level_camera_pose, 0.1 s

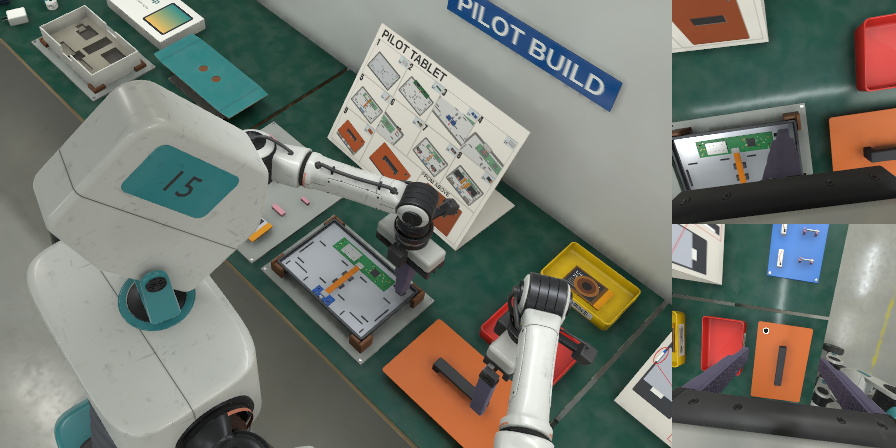R 311 1147 540, 0 100 0, -73 0 -69, 128. L 165 1263 792, 0 100 0, 68 0 -73, 0. Base. Camera 1313, 2 80 60, 100 -3 0
R578787385500600500427500431128 L541816448500600500568500427000 B500500500

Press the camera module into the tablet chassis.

hold
